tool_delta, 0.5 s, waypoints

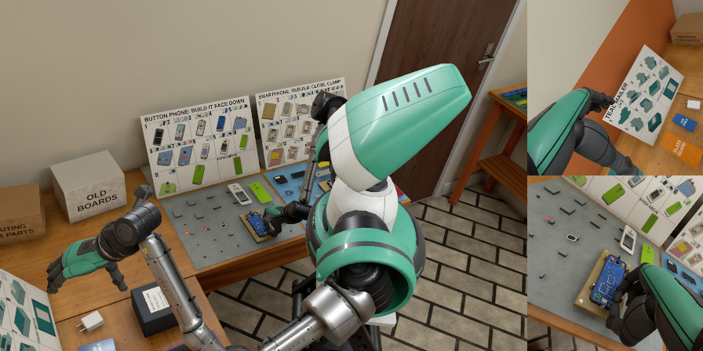R 151 1256 1191, -9 100 -2, -44 -3 90, 0, tips 18 37 107, 19 53 108, 7 45 63, -10 43 56, -22 42 50. L -243 806 600, 0 100 0, 100 0 -9, 96, tips 15 12 123, 21 -106 124, 4 -106 125, -13 -107 122, -28 -104 102. Base. Camera 2098, 7 64 76, 99 -11 0

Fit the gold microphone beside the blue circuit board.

R500500504501500501500t500505498i501495497m500500500r500499500l501500500 L500500500 B500500501
